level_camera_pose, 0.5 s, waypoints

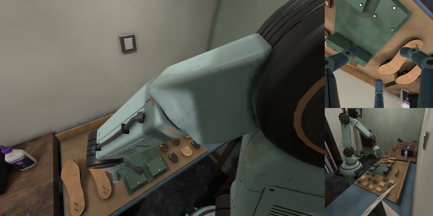R -167 509 246, -15 93 34, -82 8 -57, 90, tips 0 -53 147, 46 27 147, -46 27 147. Base. Camera 676, 0 68 73, 100 0 0
R458627311485593534418508443090t500500500i500500500m500500500 B500500500

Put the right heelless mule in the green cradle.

R434640304481590540419509442090
